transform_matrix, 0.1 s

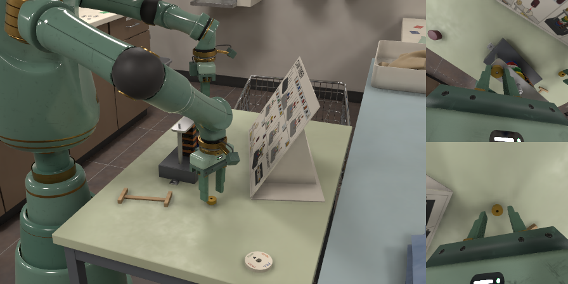R 413 -317 36, 0 0 -100, -83 -55 0, 46. L 463 -2 165, 0 -1 -100, -8 -100 1, 26. Base. Camera 189 -1278 662, 20 87 -44, 97 -23 0
right matrix: 0.554 -0.832 -0.004 0.413 -0.832 -0.554 0.002 -0.317 -0.004 0.002 -1.000 0.036; gripper: 0.046
left matrix: 0.997 -0.079 0.005 0.463 -0.078 -0.997 -0.010 -0.002 0.005 0.009 -1.000 0.165; gripper: 0.026
base: 0.000 0.000 0.000

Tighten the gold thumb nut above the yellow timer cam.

right matrix: 0.554 -0.832 -0.004 0.413 -0.832 -0.554 0.001 -0.317 -0.003 0.003 -1.000 0.036
left matrix: 0.920 -0.391 0.000 0.463 -0.391 -0.920 -0.010 -0.003 0.004 0.009 -1.000 0.165; gripper: 0.020
